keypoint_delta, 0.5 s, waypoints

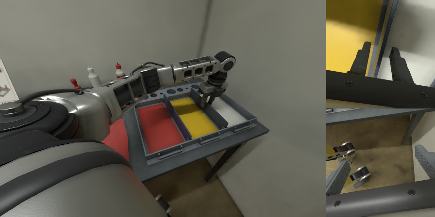R 354 183 53, -25 84 49, 89 0 45, 110. L 217 353 429, -2 100 6, 94 0 34, 33. Base. Head 42 42. Camera 1230, 0 67 74, 100 0 0

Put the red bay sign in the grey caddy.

R500500500 L445450501506502486492499501 B500500500
